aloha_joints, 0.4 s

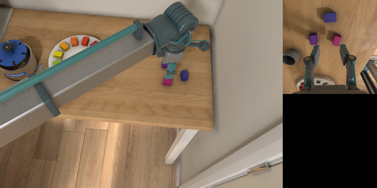R joints 51 90 234 240 0 -90 29, 638 -725 70, 0 0 -100, -99 -17 0, 48. Torso joints 605. Base. Camera 185 -641 801, 43 -1 -90, 7 -100 4
[0.891, 1.573, 0.234, 0.240, 0.005, -1.575, 0.511, 0.50, 0.605, 0.000, 0.000, 0.000]

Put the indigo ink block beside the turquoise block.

[0.925, 1.558, 0.261, 0.267, 0.004, -1.555, 0.419, 0.50, 0.605, 0.000, 0.000, 0.000]
